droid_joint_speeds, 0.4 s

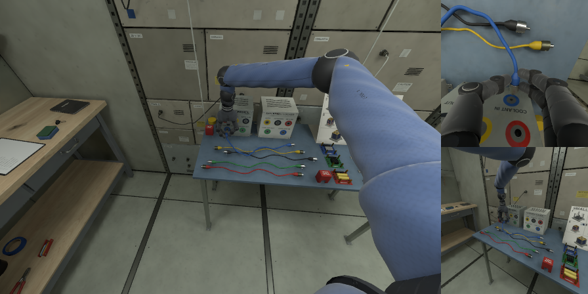R joints 93 24 -111 70 -71 6 57, 943 -187 68, 5 -1 -100, 16 99 0, 12, tips 0 -17 175, 15 15 177, -15 19 178. Torso joints 749. Base. Camera 137 -22 753, 71 -11 -70, -16 -99 0

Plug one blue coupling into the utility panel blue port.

[0.00, -0.02, 0.00, -0.04, -0.01, -0.01, 0.01, 1.00, 0.000, 0.000, 0.000, 0.000, 0.000, 0.000, 0.000, 0.000, 0.000, 0.000, 0.000, 0.000, 0.000]
